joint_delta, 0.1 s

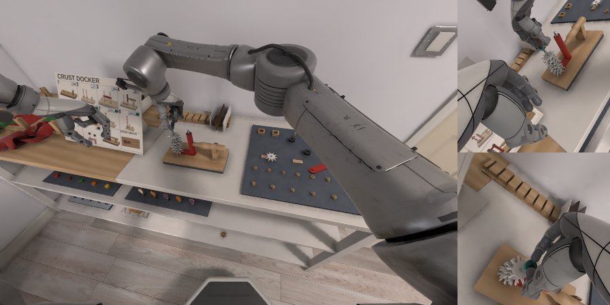R joints 104 5 -78 50 -102 85 -101, 630 218 158, -22 6 -97, 95 -21 -22, 4, tips 17 37 122, 19 65 123, 7 49 68, -11 47 60. L joints 117 107 -126 108 -55 43 145, 511 407 203, 0 0 -100, -78 62 0, 30, tips 15 -28 135, 26 -74 136, 7 -74 135, -11 -44 71. Torso joints 631. Base. Head 0 46. Camera 136 4 531, 70 0 -72, 0 -100 0

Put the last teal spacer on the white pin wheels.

R498499499500499498501496t500506497i501496499m500500500r500500500 L500500500500500500500499t500500500r500500500 B500500500 E500500
